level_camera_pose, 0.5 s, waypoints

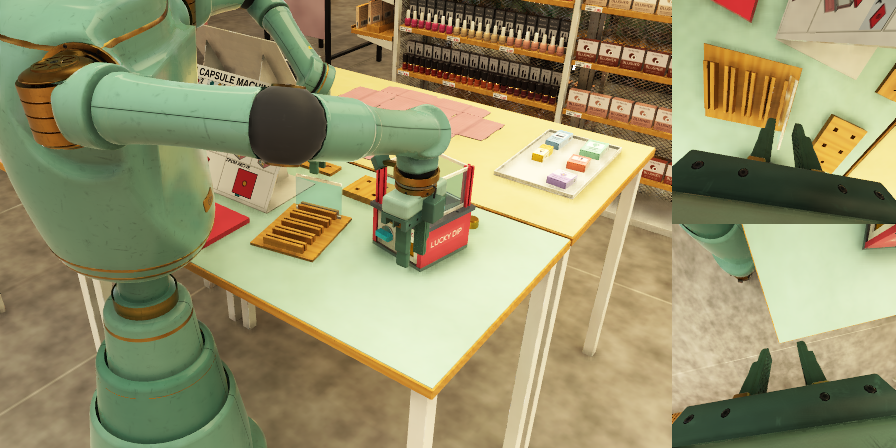R 120 608 912, 0 100 0, 65 0 76, 37. L -44 693 1403, 0 100 0, 44 0 90, 24. Base. Camera 831, 0 52 85, 100 0 0
R530652478500600500565500576037 L489673601500600500544500590024 B500500500

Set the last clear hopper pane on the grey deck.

L487684600500600500544500590024
